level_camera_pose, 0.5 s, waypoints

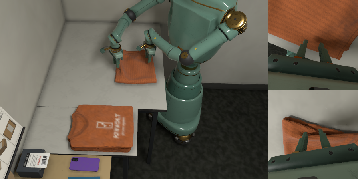R -96 1179 1246, 2 100 -4, -48 4 88, 33. L 119 1182 1308, -1 100 5, -31 -5 95, 34. Base. Camera 1255, 1 76 65, 100 -2 0
R476795562502600496452504588033 L530796577499600505469495595034 B500500500

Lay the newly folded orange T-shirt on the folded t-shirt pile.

R477794556501600500415501552037 L531795569500600507474493596035
